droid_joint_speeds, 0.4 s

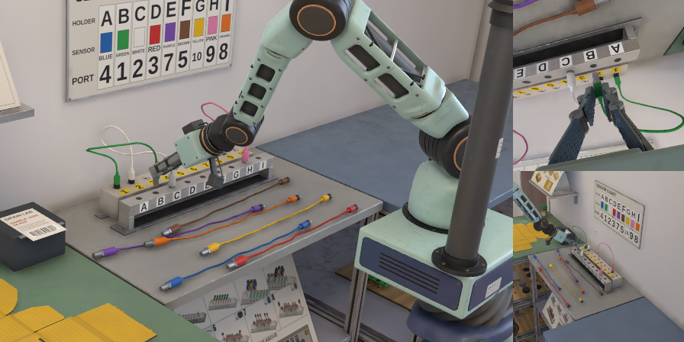R joints -59 46 -41 123 4 -25 33, 616 154 126, 79 -1 -62, -1 100 -3, 15. Torso joints 352. Base. Camera -614 1305 855, 59 -70 -39, -74 -67 9

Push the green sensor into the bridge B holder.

[0.01, 0.04, 0.02, 0.01, 0.04, -0.06, 0.02, 1.00, 0.000, 0.000, 0.000, 0.000]
